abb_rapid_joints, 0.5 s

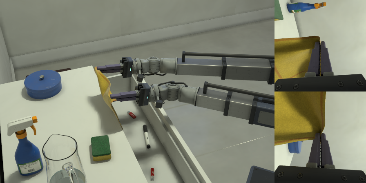R joints -18 173 173 108 -27 -16, 926 232 301, 70 70 14, -10 -10 99, 2. L joints 4 73 92 -102 -41 9, 782 378 301, 71 69 14, -10 -10 99, 2. Torso joints 494. Camera 223 1296 1124, 36 -72 -60, -90 -43 -3
T_ROB_R: MoveAbsJ [-18.5,172.8,172.8,107.9,-27.3,-15.9], vmax, fine, tool0;
T_ROB_R: g_MoveTo 1.5;
T_ROB_L: MoveAbsJ [4.3,73.2,92.0,-102.5,-40.9,9.3], vmax, fine, tool0;
T_ROB_L: g_MoveTo 1.6;
Set_torso [494.0];

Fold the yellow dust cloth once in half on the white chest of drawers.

T_ROB_R: MoveAbsJ [-22.1,216.9,216.9,109.6,-21.9,-18.3], vmax, fine, tool0;
T_ROB_R: g_MoveTo 0.0;
T_ROB_L: MoveAbsJ [10.8,110.7,129.1,-103.6,-32.6,11.4], vmax, fine, tool0;
T_ROB_L: g_MoveTo 1.1;
